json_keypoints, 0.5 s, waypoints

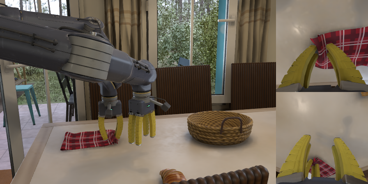R 625 -17 835, 0 -1 -100, -67 -74 1, 69. L 513 136 787, 0 0 -100, -100 -4 0, 27. Camera 503 -939 1225, 11 97 -22, 99 -12 -2
{"right": {"points": [625.1, -15.9, 954.8, 654.7, 16.1, 834.6, 595.0, -49.4, 835.1]}, "left": {"points": [513.6, 135.7, 907.1, 489.7, 134.8, 787.1, 536.8, 136.9, 787.0]}}

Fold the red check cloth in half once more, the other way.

{"right": {"points": [624.8, -15.1, 954.7, 653.9, 17.1, 834.5, 595.1, -48.2, 834.9]}, "left": {"points": [517.5, 135.3, 913.1, 507.2, 135.0, 793.1, 527.2, 135.8, 793.1]}}
